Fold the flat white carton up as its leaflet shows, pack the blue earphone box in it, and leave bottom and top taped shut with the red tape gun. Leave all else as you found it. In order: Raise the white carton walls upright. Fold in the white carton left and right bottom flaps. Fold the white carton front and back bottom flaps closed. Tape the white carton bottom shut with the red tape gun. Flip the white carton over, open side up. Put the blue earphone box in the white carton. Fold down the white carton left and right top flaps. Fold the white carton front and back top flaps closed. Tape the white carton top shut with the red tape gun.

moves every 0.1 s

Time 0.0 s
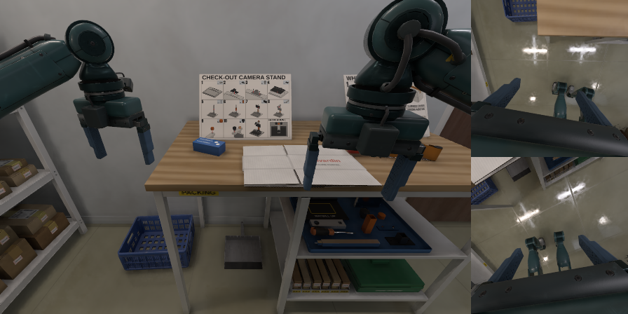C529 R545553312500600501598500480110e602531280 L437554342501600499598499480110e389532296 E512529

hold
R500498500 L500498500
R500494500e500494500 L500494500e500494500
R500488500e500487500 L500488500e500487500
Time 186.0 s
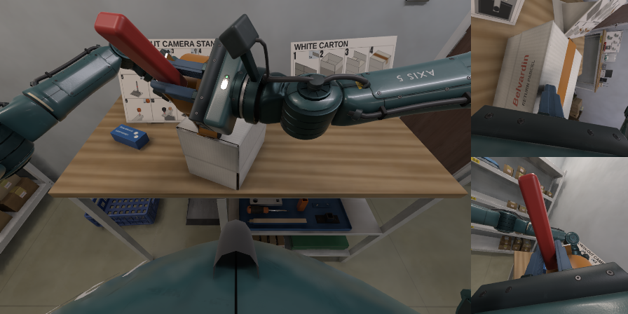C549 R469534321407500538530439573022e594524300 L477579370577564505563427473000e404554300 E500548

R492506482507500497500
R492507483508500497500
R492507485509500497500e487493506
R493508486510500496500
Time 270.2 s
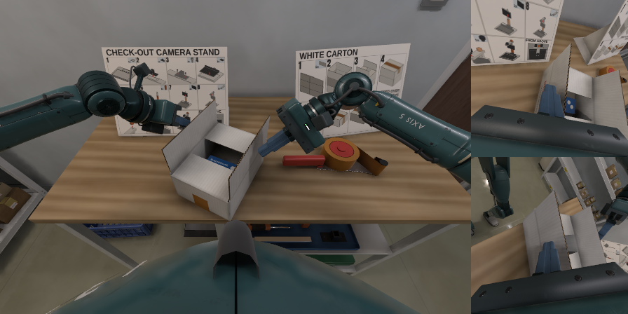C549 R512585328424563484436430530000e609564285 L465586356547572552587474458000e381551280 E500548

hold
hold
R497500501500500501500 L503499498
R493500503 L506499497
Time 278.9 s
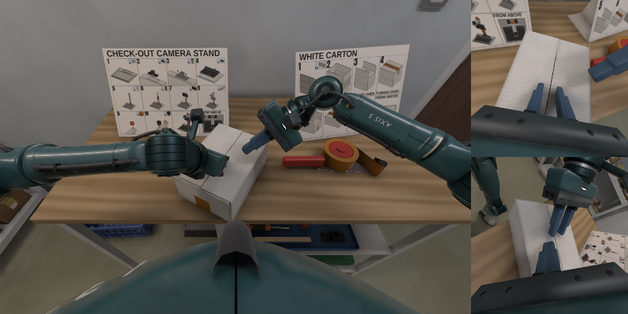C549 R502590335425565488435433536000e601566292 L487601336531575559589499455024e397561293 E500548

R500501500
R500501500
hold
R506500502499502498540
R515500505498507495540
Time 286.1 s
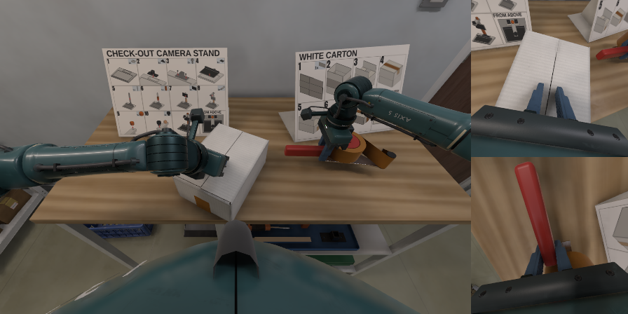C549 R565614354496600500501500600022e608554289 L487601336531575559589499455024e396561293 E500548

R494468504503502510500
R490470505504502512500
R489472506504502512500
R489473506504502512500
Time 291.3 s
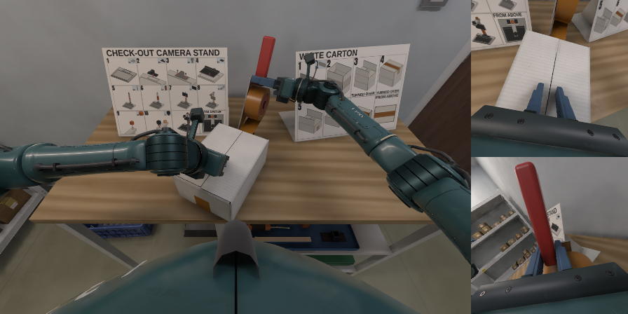C549 R512574397411499546542539582022e583574298 L487600336531575559589499455024e396561293 E500548

R499502499497500502500
R498502498496499502500
R498502497496499503500
R498502497496499503500
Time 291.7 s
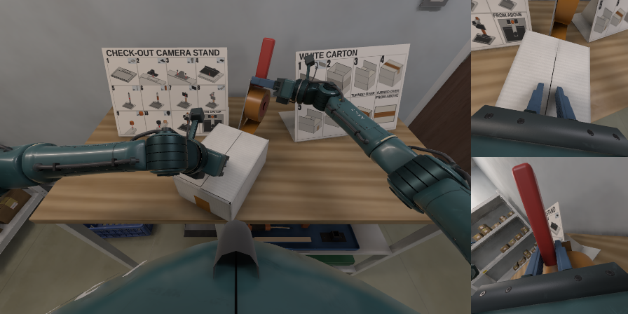C549 R512575397411499546542541581023e583574298 L487600336531575559589499455024e396561293 E500548

R498501497
hold
R498500498497499501500
R498500498
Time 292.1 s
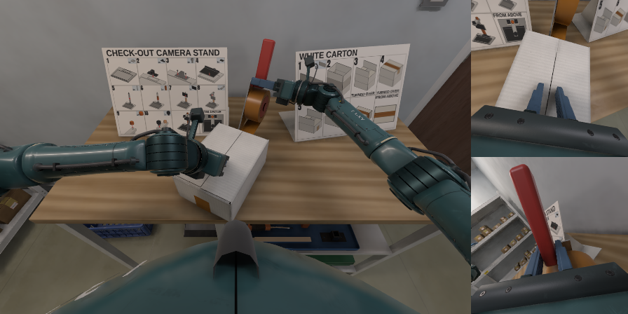C549 R512576396411499546541543581023e583574298 L487600336531575559589499455024e396561293 E500548

hold
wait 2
R499499499497499502500
R499499499496499502500
R499497500496499502500
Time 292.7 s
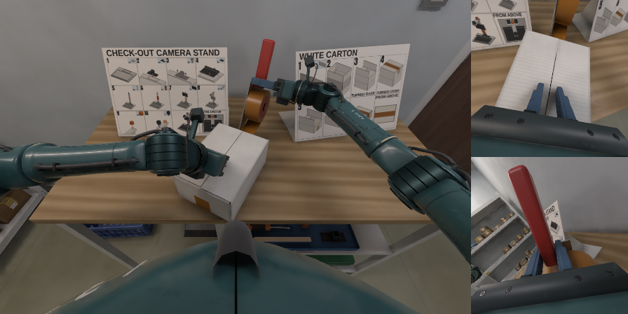C549 R512576396411499546541544580024e583574298 L487600336531575559589499455024e396561293 E500548

R499496500496500502500
R499496500496500503500
R499496500
R499495500496499502500
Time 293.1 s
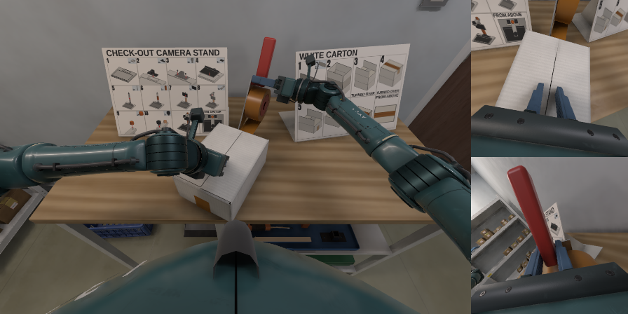C549 R513574397411499546540547578024e583573298 L487600336531575559589499455024e396561293 E500548

R499494499
R499494499497499502500
R498493499
R498492498497499502500
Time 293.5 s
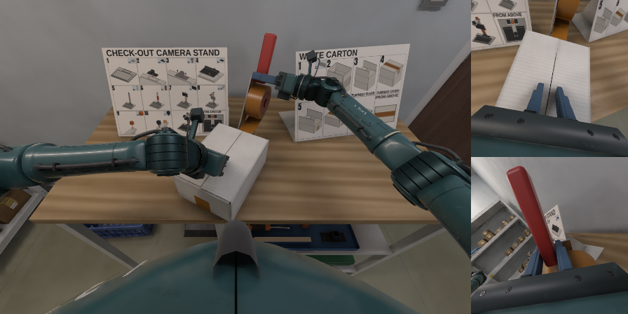C549 R513572397411499546540548578024e583572299 L487600336531575559589499455024e396561293 E500548

R498493498
R498493499
R498492499
R499492498
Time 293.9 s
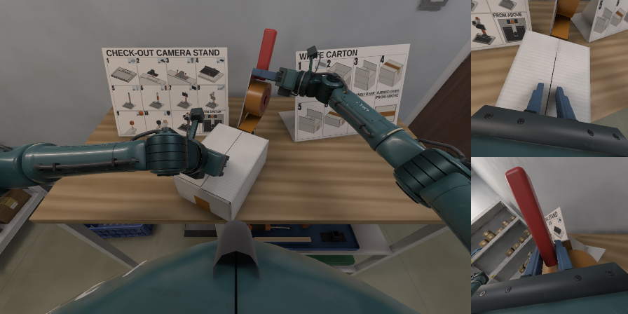C549 R513569397411499546540549578024e584571299 L487600336531575559589499455024e396561293 E500548

R499494497
R498496497
R497498497
R496499497
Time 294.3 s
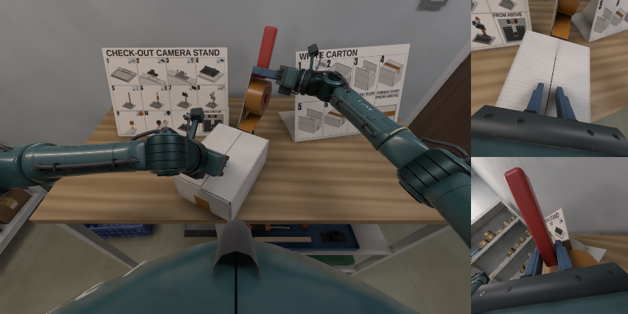C549 R513568397411499546540549578025e585570299 L487600336531575559589499455024e396561293 E500548

R496498497
R497495497500499501500
R497490496503499499500
R497487495505500498500
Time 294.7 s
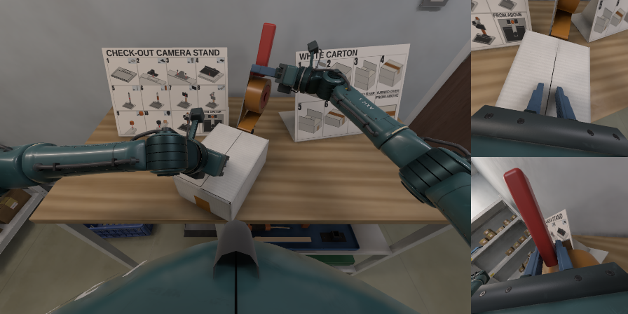C549 R512565395411499545540545580025e586570299 L487600336531575559589499455024e396561293 E500548

R497486494507500497500
R496488492508500496500
R495489490508500496500
R495492489508500496500
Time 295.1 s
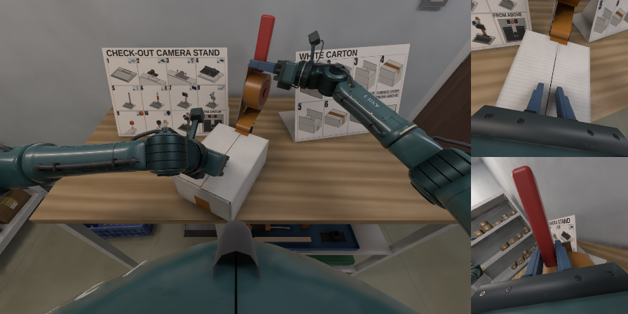C549 R510560392411499546543532584023e589569297 L487600336531575559589499455024e396561293 E500548

R496493490507500496500
R494494489507499496500
R494495488508499496500
R493497488508500496500
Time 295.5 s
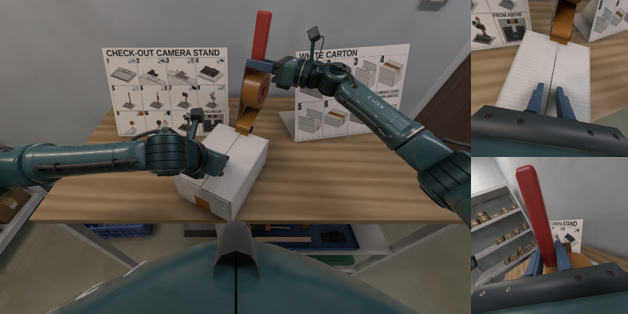C549 R508557387411499546545517588022e592569296 L487600336531575559589499455024e396561293 E500548

R492499487507500496500
R492500488506500497500
R494501490504499498500
R495501492501499499500
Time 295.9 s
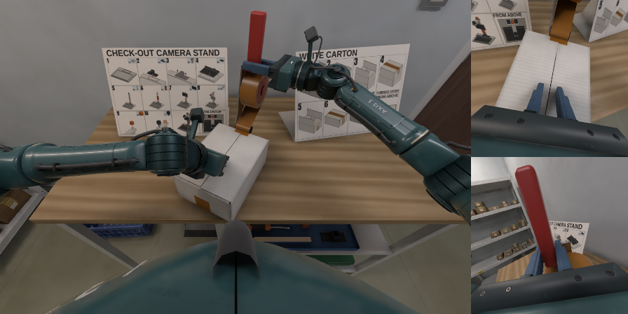C549 R505556383411499546546505589022e595570294 L487600336531575559589499455024e396561293 E500548

hold
hold
hold
R498501498499499500500
R498499496
